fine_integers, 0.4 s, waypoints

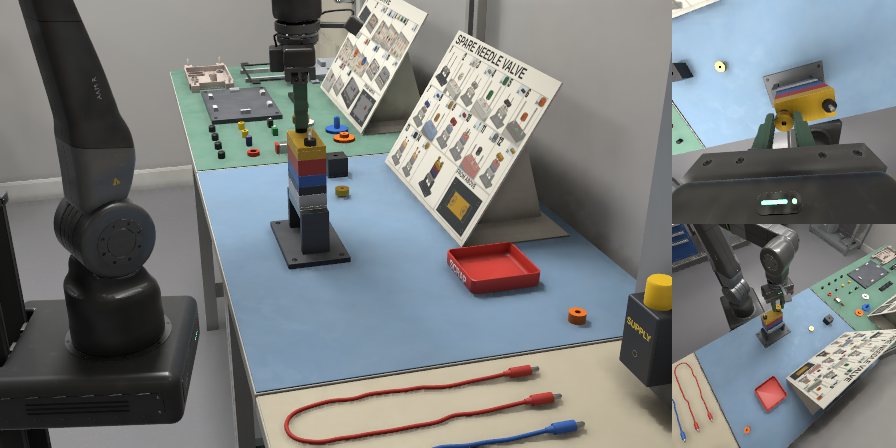R 358 131 207, 1 0 -100, 3 -100 0, 26. Base. Camera 363 -1150 598, 3 91 -41, 100 -4 -1
35815,13127,20688,-31408,-449,-132,2609,0,0,0

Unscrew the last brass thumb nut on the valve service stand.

35826,13185,20752,-31411,-440,-124,4109,-3,10,2
